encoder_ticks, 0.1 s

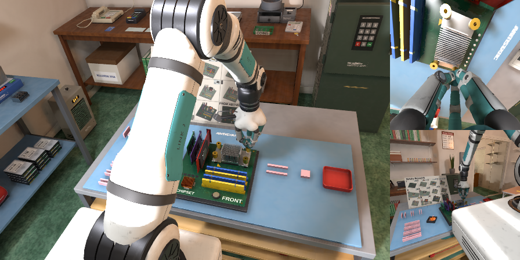R joints 10 38 99 0 42 26, 606 -92 97, 0 0 -100, 81 -58 0, 0, tips 0 -7 147, 9 -3 149, 5 6 151, -4 6 151, -8 -2 150. Torso joints 751. Base. Camera -115 -197 792, 70 28 -65, 29 -95 -10
2157,2484,3176,2045,2531,2344,0,0,-7,147,9,-3,149,5,6,151,-4,6,151,-8,-2,150,751,0,0,2048

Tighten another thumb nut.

2157,2484,3177,2046,2529,2054,43,0,19,128,-28,10,117,-21,-28,118,20,-28,118,30,9,118,751,0,0,2048
